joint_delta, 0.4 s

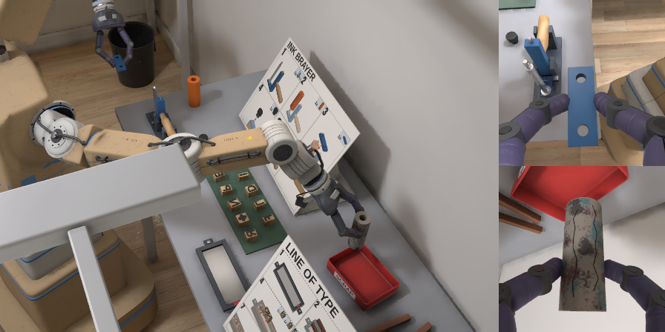R joints 131 68 -126 44 -61 -14 30, 425 -833 170, 35 -61 -71, 88 48 1, 30, tips 0 -23 145, 0 24 146. L joints 138 17 -141 101 10 46 -173, 359 12 186, -25 -66 -71, -94 35 0, 17, tips 0 17 145, 0 -17 146. Torso joints 380. Base. Camera -356 -1225 1266, 49 47 -74, 72 -69 4

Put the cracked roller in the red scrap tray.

R401507510481558503550485t500527488i500461481 L500501500500500501500485t500474487i500537478 B500500500
